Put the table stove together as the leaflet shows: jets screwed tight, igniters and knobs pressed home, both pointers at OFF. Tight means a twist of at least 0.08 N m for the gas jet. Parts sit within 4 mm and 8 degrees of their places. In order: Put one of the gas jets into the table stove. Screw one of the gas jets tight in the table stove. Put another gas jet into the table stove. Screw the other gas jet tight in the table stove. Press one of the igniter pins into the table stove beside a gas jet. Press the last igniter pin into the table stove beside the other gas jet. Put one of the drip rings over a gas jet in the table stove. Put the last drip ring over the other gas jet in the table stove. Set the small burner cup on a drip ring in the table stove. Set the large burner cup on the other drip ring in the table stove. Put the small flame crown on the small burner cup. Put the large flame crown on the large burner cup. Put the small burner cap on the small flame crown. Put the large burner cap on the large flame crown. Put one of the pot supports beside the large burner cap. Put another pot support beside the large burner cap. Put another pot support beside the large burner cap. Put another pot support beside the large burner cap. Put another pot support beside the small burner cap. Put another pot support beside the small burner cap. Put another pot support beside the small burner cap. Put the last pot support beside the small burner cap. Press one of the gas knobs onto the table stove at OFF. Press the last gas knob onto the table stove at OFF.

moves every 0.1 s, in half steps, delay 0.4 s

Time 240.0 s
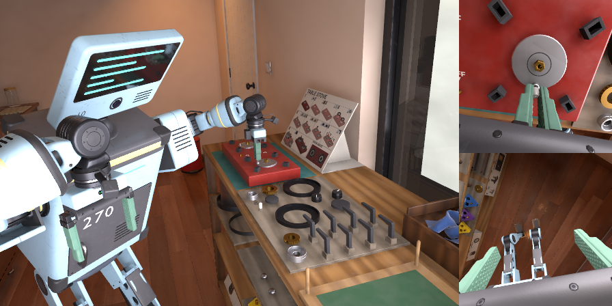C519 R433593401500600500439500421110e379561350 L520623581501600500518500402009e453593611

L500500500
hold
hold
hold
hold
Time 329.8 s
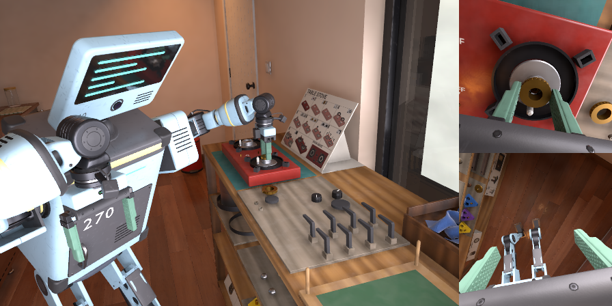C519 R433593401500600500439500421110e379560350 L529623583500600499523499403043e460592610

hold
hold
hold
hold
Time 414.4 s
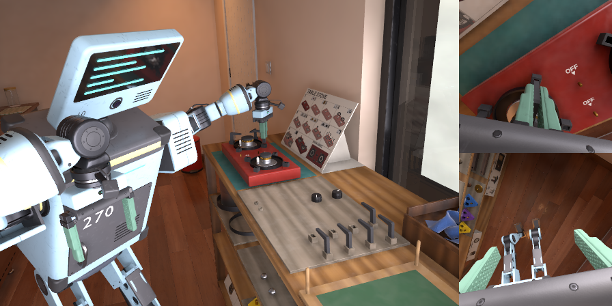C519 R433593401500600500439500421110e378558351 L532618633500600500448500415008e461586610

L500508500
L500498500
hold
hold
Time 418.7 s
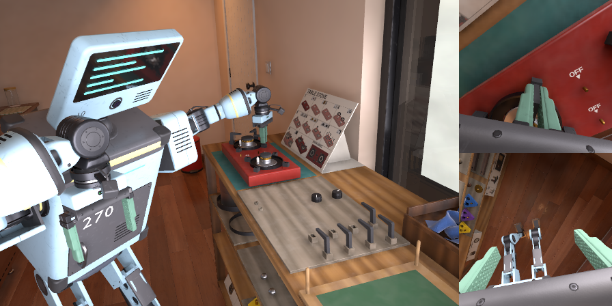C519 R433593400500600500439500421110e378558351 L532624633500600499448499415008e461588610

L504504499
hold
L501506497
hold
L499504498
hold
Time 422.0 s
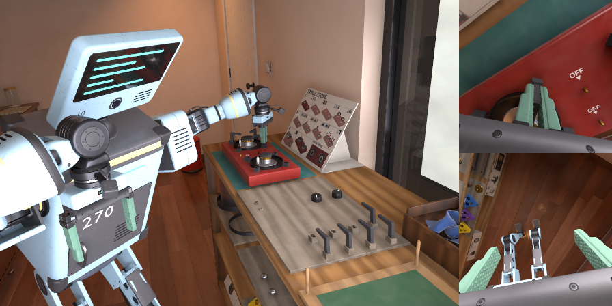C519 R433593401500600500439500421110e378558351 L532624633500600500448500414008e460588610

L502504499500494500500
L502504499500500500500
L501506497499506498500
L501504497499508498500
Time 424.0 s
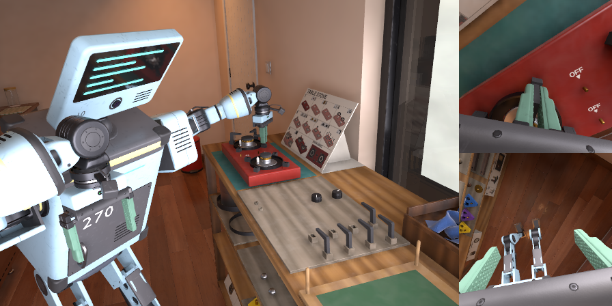C519 R433593400500600500439500421110e378558351 L532624633500600499447499415008e461588610

L502504499499502498500
L501506497499508498500
L499504498
L499504498500500500500
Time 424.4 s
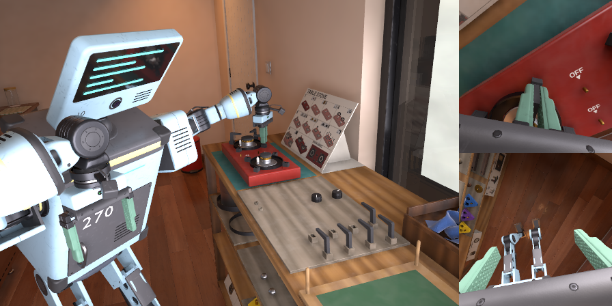C519 R433593400500600500439500421110e378558351 L532624633499600500449499414008e461588610

L499504498498494501500
L499504498498494501500
L498504501500500500500
L496504501500506500500
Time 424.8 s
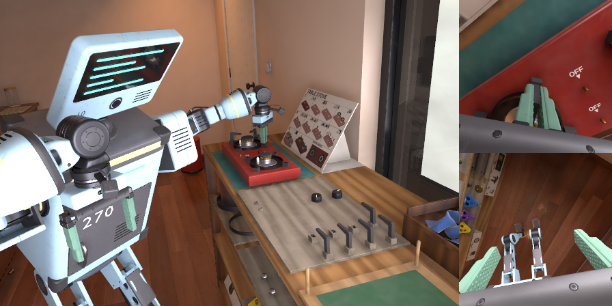C519 R433593401500600500439500421110e378558351 L532624633500600500447500415008e460589610

L499504503498506501500
L499504503498502501500
L499504504500494500500
L499504504500492500500
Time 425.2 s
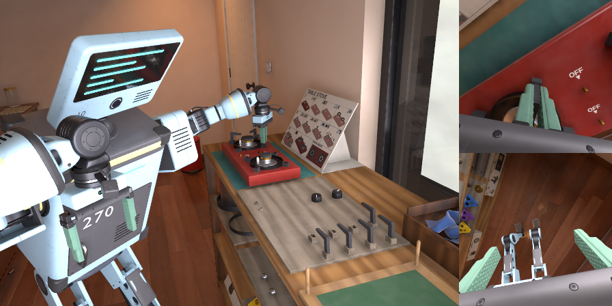C519 R433593401500600500439500421110e378558351 L531624633500600500447500415008e460589610

L501506502501498502500
L501504502501504502500
L503504501500506500500
hold
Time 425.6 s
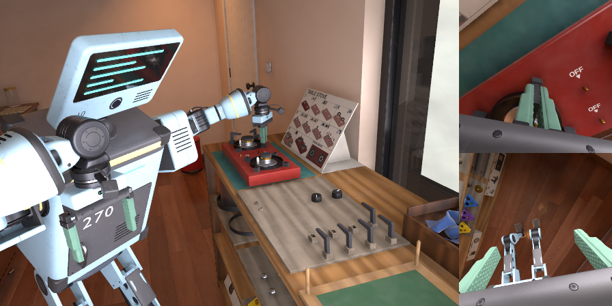C519 R433593400500600500439500421110e378558351 L531624633501600499449499414008e460589610

L501506502502498499500
L500506500502494499500
L503504501
L503504501498502501500
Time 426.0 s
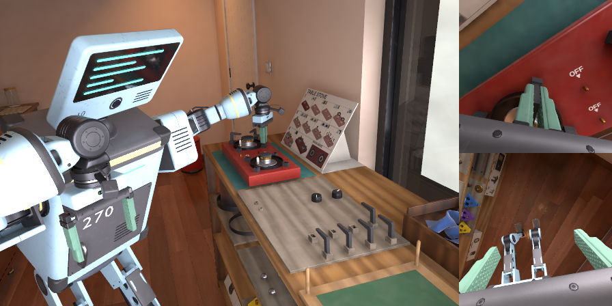C519 R433593401500600500439500421110e378558351 L531624633500600499447499415008e461589610

L502504499500506500500
hold
L500506500499498498500
L501504502497494499500
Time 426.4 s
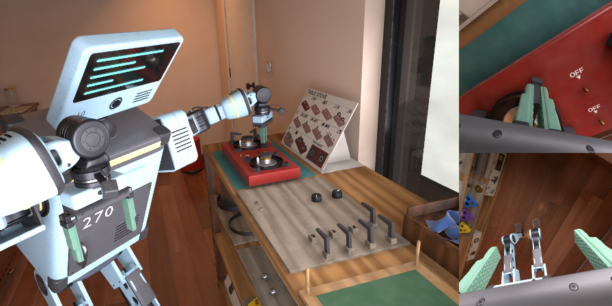C519 R433593401500600500439500421110e378558351 L532624633500600499448499414008e461589610

hold
L500504500500500500500
L500504500500506500500
L500504500500506500500
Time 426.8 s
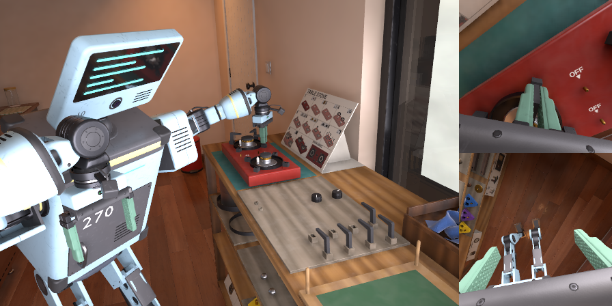C519 R433593401500600500439500421110e378558351 L532624633500600500449500414008e461589610

L501506502500500500500
L501504502500494500500
L503504501500494500500
L501504502500498500500
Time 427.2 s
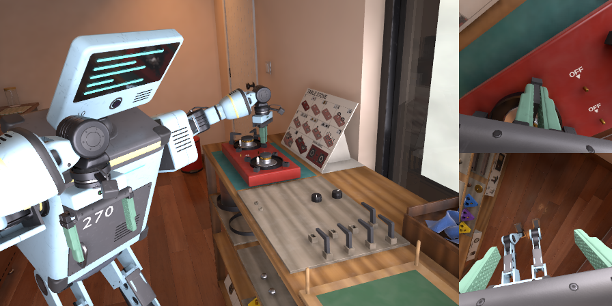C519 R433593401500600500439500421110e378558351 L532624633500600500447500415008e461589610

L503504501500506500500
L503506501500508500500
L503504501500502500500
L502504499500496500500
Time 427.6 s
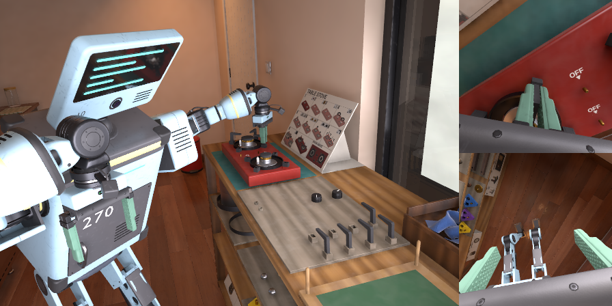C519 R433593401500600500439500421110e378558351 L532624633500600500449500414008e461589610

L502504499500492500500
L502506499499496498500
L502504499499504498500
L499504498500508500500
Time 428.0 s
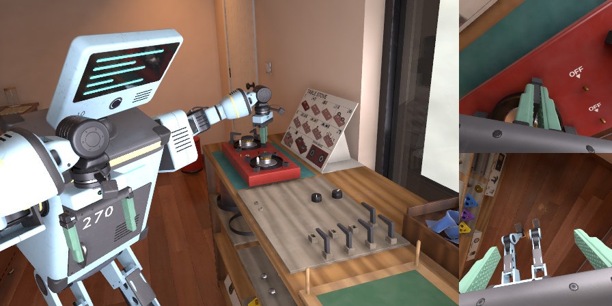C519 R433593401500600500439500421110e378558351 L532624633500600500448500415008e461589610

hold
L500504500498498501500
L500504500498492501500
L498504501
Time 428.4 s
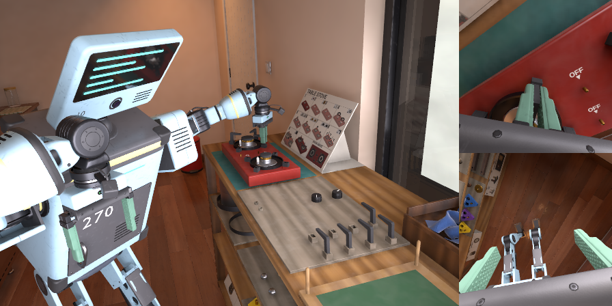C519 R433593401500600500439500421110e378558351 L532624633500600500447500415008e461589610

L499504503500502500500
L499504503500508500500
L499504504
L501506504500498500500
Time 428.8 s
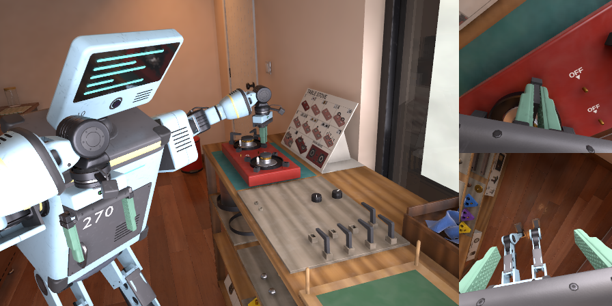C519 R433593401500600500439500421110e378558351 L531624633500600500449500414008e461589610

L501504504500494500500
L503504503500494500500
L503506503500498500500
L504506501502506499500
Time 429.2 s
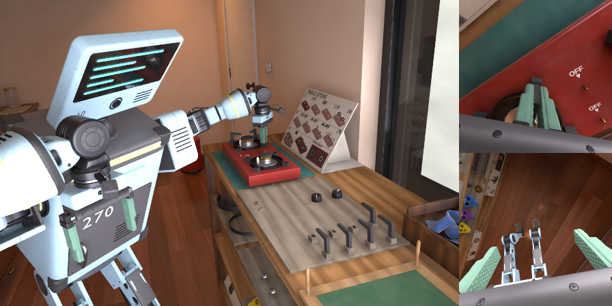C519 R433593400500600500439500421110e378558351 L531624633500600499447500415008e461589610

L504504501
hold
L504504501499496498500
L504506499499492498500
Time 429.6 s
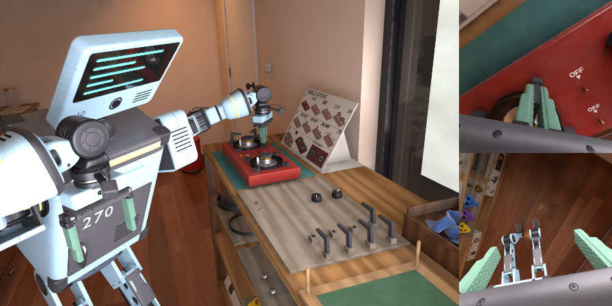C519 R433593400500600500439500421110e378558351 L532624633500600500448499415008e461589610

L503504497499496498500
L503504497500504500500
L501504497500508500500
hold
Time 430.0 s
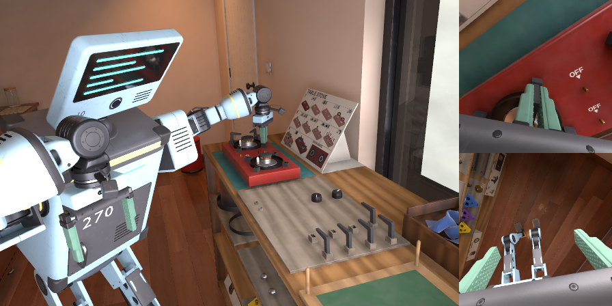C519 R433593401500600500439500421110e378558351 L532624633500600500449500414008e461589610

L499504498497498499500
L502504499497494499500
L502504499
L500504500500502500500
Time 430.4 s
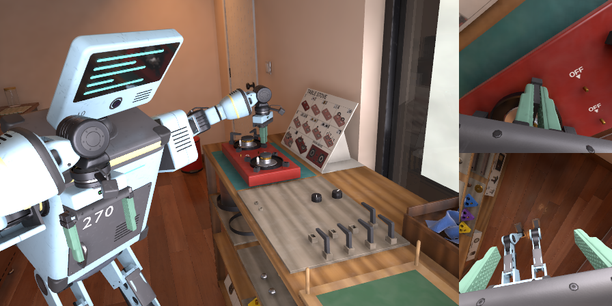C519 R433593401500600500439500421110e378558351 L532624633500600501447500415008e461589610

L502504499500506500500
L503504501
L503504501500500500500
L501504502500494500500
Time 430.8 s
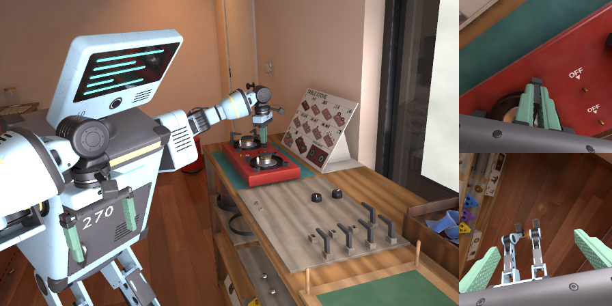C519 R433593401500600500439500421110e378558351 L531624633500600500448500414008e461589610

hold
L503504501500500500500
L503504501500506500500
L501504502499506498500
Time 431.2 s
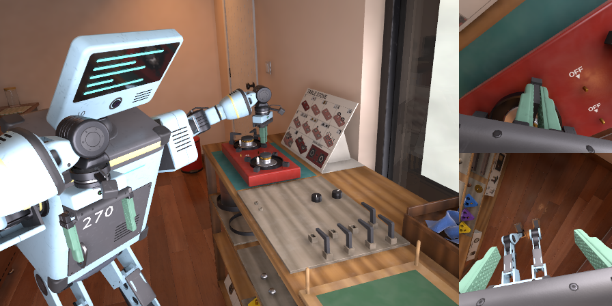C519 R433593401500600500439500421110e378558351 L532624633500600500448500414008e461589610

L501506502499500498500
L503504501500494500500
L503504501500494500500
L500504500500498500500
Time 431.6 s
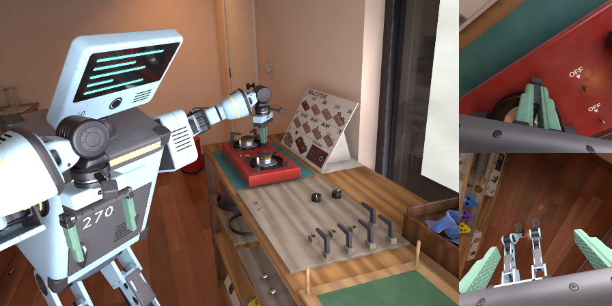C519 R433593401500600500439500421110e378558351 L532624633500600500447500415008e461589610

L500504500500504500500
L500506500500508500500
L500504500500504500500
L498504501500496500500
